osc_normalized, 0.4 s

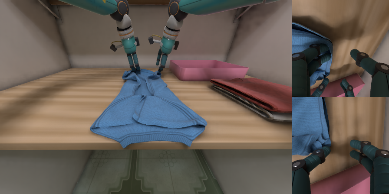R 723 -52 849, 43 17 -89, 90 -4 43, 37, tips 0 -28 146, 12 26 146, -12 26 147. L 717 70 850, 43 -17 -89, 90 12 41, 38, tips 0 28 145, 12 -27 147, -12 -27 146. Base. Head 2 28. Camera 189 3 951, 88 3 -47, 3 -100 0

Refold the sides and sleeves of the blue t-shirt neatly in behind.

[-0.019, -0.005, 0.093, -0.024, -0.074, -0.005, 0.41, 0.000, 0.000, 0.000, 0.000, 0.000, 0.000, 0.000, 0.000, 0.000, -0.006, 0.028, 0.100, 0.045, -0.075, 0.012, 0.40, 0.000, 0.000, 0.000, 0.000, 0.000, 0.000, 0.000, 0.000, 0.000, 0.000, 0.000, 0.000, 0.000, 0.000]
